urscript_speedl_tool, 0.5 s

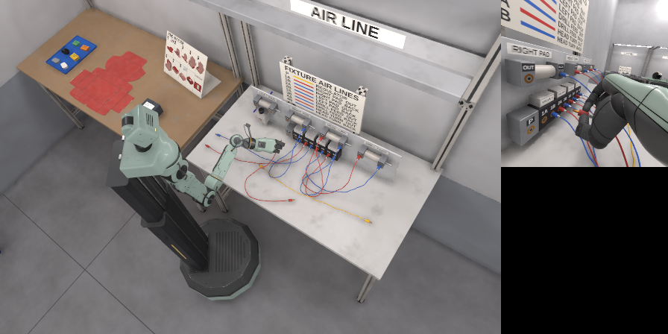R -99 1796 1172, 57 77 29, 78 -41 -47, 0, tips 23 41 128, 25 66 131, 8 54 75, -13 51 68. Base. Camera 1925, -13 86 50, 99 15 0

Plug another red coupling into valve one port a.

speedl(in_tool([-0.005, -0.020, 0.157, -0.21, -0.14, 0.14]), a=5)
rq_move(255)
set_thumb([0.000, 0.000, 0.000])
set_index([0.000, 0.000, 0.000])
set_middle([0.000, 0.000, 0.000])
set_ring([0.000, 0.000, 0.000])
set_base([0.000, 0.000, 0.000])
